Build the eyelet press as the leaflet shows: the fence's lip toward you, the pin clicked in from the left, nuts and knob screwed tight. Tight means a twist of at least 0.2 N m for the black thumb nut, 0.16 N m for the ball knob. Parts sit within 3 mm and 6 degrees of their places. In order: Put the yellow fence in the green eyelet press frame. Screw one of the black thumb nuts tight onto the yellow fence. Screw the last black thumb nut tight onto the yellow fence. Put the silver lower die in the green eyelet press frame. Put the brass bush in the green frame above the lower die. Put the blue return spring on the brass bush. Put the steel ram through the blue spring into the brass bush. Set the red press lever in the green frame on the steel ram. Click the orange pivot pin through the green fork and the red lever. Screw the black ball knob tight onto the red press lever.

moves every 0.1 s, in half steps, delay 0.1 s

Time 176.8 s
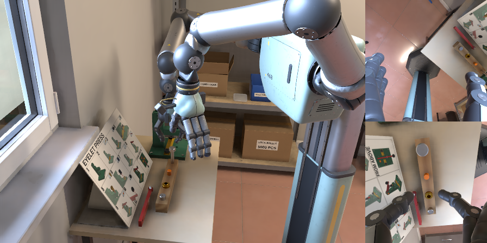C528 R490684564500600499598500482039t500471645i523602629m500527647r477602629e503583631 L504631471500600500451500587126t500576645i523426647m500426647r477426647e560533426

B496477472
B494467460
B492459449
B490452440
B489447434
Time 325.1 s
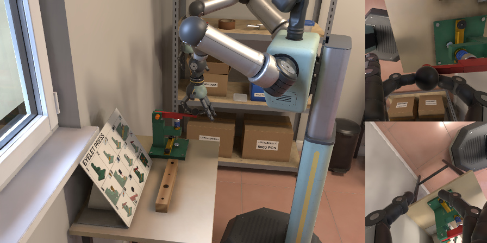C528 R510657695499600499579500439039t500471645i523602629m500527647r477602629e579569720 L518685620501600500405501532029t500525629i523416643m500478631r477416643e511576556

Lt500501499m500500499
Lt500503500i500496498m500497499r500496498
Lt500507501i500492495m500493500r500492495
Lt500508501i500493496m500491500r500490493
Lt500505501i500489492m500494501r500492495
Lt500501500i500493495r500490492
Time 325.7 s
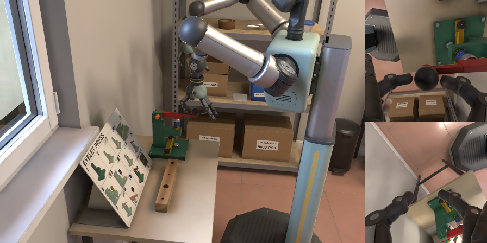C528 R510657695499600499579500439039t500471645i523602629m500527647r477602629e579569720 L518685620501600500405501532044t500532629i523409638m500470630r477407637e511576556

Li500492494r500492493
Li500493494m500501500r500492494
hold
Lr500497498
Li500496496
hold
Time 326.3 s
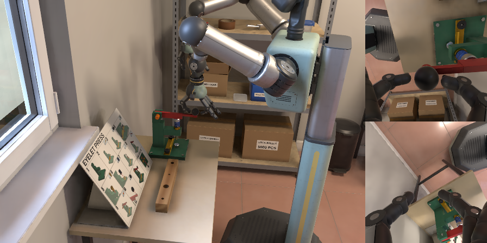C528 R510657695499600499579500439039t500471645i523602629m500527647r477602629e579569720 L518685620501600500405501532043t500531629i523401632m500470631r477398630e511576556

hold
L501498498500490500500
L501498498500478500500
L501498498500472500500
L501498496500470500500
L503498495500472500500
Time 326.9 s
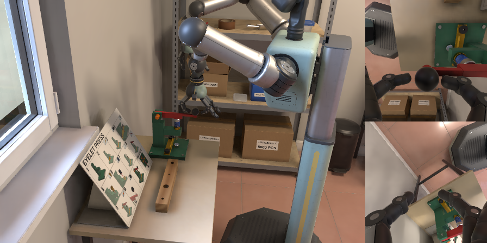C528 R510657695499600499579500439039t500471645i523602629m500527647r477602629e579569720 L518685620501600500401501516043t500531629i523401632m500470631r477398629e510577554

L503498497500476500500e500500500
L501498498500486500500
hold
hold
Lt500497500i500497497m500502500
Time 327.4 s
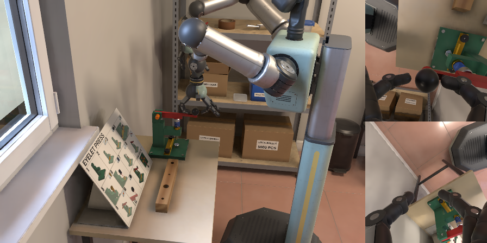C528 R510657695499600499579500439039t500471645i523602629m500527647r477602629e579569720 L518685619501600500400501502043t500531629i523401632m500470631r477398629e511577554

Lt500494500m500505500
hold
Lm500505500
Lt500497500m500505500
Lt500502500i500496496m500505500
Lm500505500
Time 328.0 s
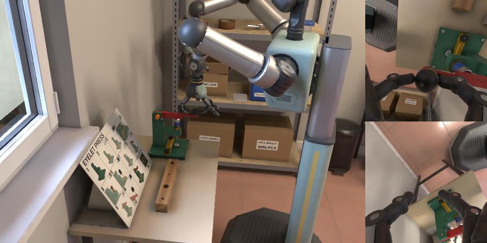C528 R510657695499600499579500439039t500471645i523602629m500527647r477602629e579569720 L518685619501600500400501502032t500526629i523402633m500477631r477398629e511577554

Lt500498499i500496497m500505498r500501500
Lt500491496i500499499m500514492r500504503
Lt500485493i500502502m500522486r500506505
Lt500485493i500506505m500523486r500506505
Lt500484493i500506505m500524487r500506505
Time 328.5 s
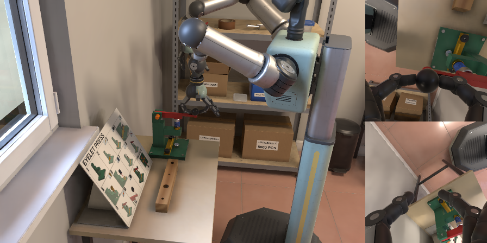C528 R510657695499600499579500439039t500471645i523602629m500527647r477602629e579569720 L518685619501600500400501502027t500525628i523402634m500480629r477403633e511577554

L502498499i500506505m500524487r500506505
Li500506504r500507505
Lr500507504
L502498499500502500500i500503502r500506504
L502498499500510500500i500505503r500507504
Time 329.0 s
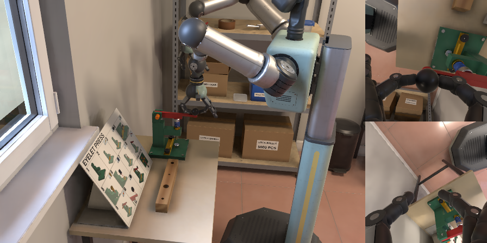C528 R510657695499600499579500439039t500471645i523602629m500527647r477602629e579569720 L518685619501600500400501503027t500525628i523410639m500480630r477412640e511577554

L502498499500520500500i500505503r500507504
L502498499500528500500i500504502r500505503
L502498499500530500500i500503502r500503502
L502498501500530500500
L502500501500526500500i500503501r500501500
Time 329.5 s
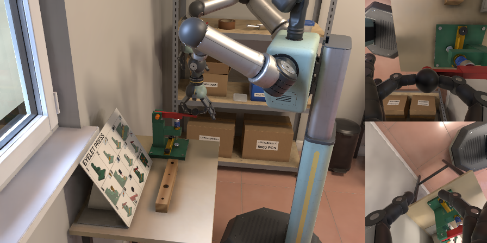C528 R510657695499600499579500439039t500471645i523602629m500527647r477602629e579569720 L518685619501600500403501525027t500524628i523415643m500480630r477418644e511576554

L502500499500516500500i500501500r500499499
L502500499500508500500
L501500498t500485492i500502501r500502500
hold
L501500498500500500500
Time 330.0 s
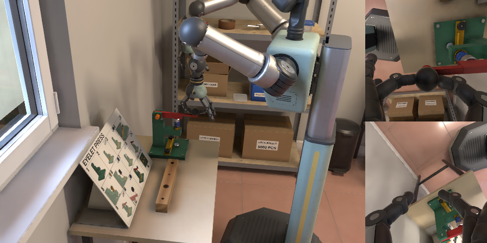C528 R510657695499600499579500439039t500471645i523602629m500527647r477602629e579569720 L518685620501600500405501531027t500524628i523418644m500480630r477420644e511576555

L502500501500490500500i500503501r500502501
L504498505500482500500e498502509
L504498507502486499500
hold
hold
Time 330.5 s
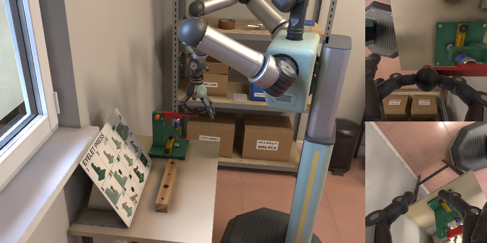C528 R510657695499600499579500439039t500471645i523602629m500527647r477602629e579569720 L518685621501600500402501522027t500524628i523421645m500480630r477422645e511577555

hold
Lt500492497m500513495
Lt500499500m500501500
Lt500501500m500501500
Lm500500499
Lt500501499m500500499
hold
Lt500505500i500498499m500496500r500498499
L502500499t500509501i500488493m500490500r500488494
Lt500510502i500486492m500488500r500486492
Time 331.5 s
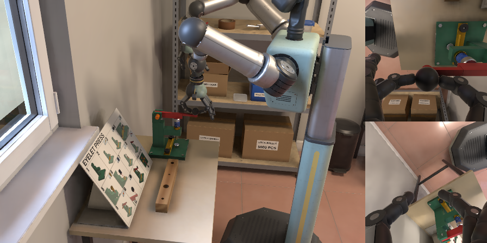C528 R510657695499600499579500439039t500471645i523602629m500527647r477602629e579569720 L518685621501600500402501522034t500528628i523421644m500476630r477422645e511577555

Lt500505501i500486492m500493500r500486492
Lt500501500i500489492r500487491
Li500490493r500489492
Li500492493r500491493
hold
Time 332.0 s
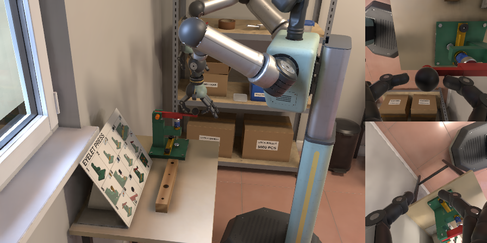C528 R510657695499600499579500439039t500471645i523602629m500527647r477602629e579569720 L518685621501600500402501522049t500534629i523401632m500467630r477401633e511577555

Li500498498
hold
Li500498498
L502488499t500504505i500497497m500497506
L502468499t500507510i500496496m500493510
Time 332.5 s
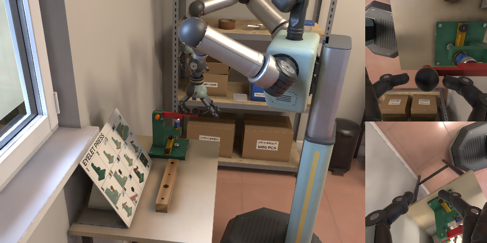C528 R510657695499600499579500439039t500471645i523602629m500527647r477602629e579569720 L518684621501600500402501522050t500534630i523401633m500467631r477397629e511576555

L512450497t500509513i500496496m500490514
L527436494t500509512m500494510e525462487
L548432493m500494507e530456487
L569436493
L571446492
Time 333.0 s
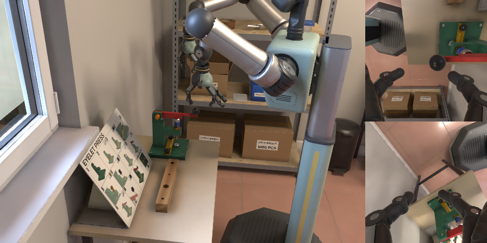C528 R510657695499600499579500439039t500471645i523602629m500527647r477602629e579569720 L527668620501600500402501522073t500546645i523402633m500455646r477397629e518566550

L556460492i500496496
L534478495
L514490498t500500499
Lt500501500
Li500496496
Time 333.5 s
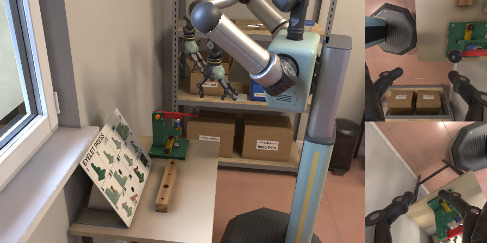C528 R510657695499600499579500439039t500471645i523602629m500527647r477602629e579569720 L535663618501600500402501522074t500546645i523402633m500454646r477397629e520563549

Li500494494
hold
hold
L502500499i500496496
hold
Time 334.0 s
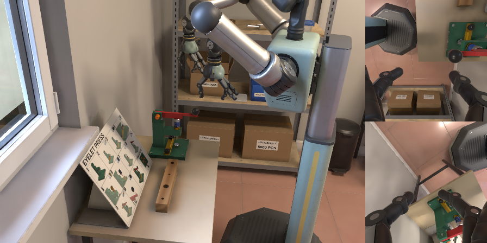C528 R510657695499600499579500439039t500471645i523602629m500527647r477602629e579569720 L535663618501600500402501522075t500548645i523401632m500454646r477397629e520563549

hold
hold
hold
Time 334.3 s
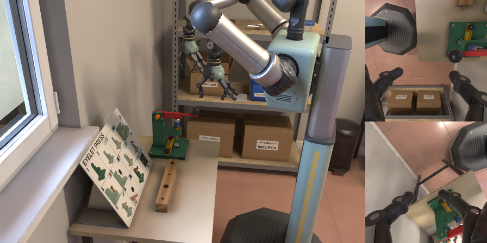C528 R510657695499600499579500439039t500471645i523602629m500527647r477602629e579569720 L535663619501600500402501522075t500548645i523402633m500454646r477397629e520563549

Li500496496
hold
hold
hold
Li500496496
hold
hold
hold
Li500494494
hold
Li500496496
Li500496496
hold
Li500496496
hold
hold
hold
Li500496496
hold
hold
hold
Li500496496
hold
hold
hold
Li500496496
hold
hold
hold
hold
Li500496496
hold
hold
hold
hold
Li500496497
hold
hold
Li500496496
Li500496497
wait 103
done
